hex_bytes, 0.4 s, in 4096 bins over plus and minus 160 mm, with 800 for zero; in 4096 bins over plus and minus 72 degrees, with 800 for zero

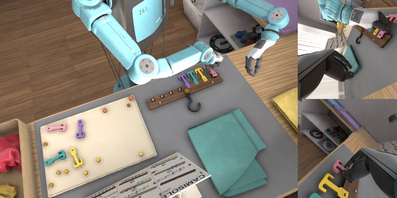R 277 847 650, -1 100 2, 92 0 40, 0, tips 15 36 123, 16 54 125, 7 45 63. L 422 734 539, 18 86 -47, 86 10 51, 10, tips 15 -34 124, 21 -59 125, 4 -59 125. Base. Camera 880, -4 87 49, 100 5 0

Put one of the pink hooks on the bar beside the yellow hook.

7F77FB81E7BF7FF831FFF800800800800800800800800800800800800800800800E41800800800800800800800800800800800800
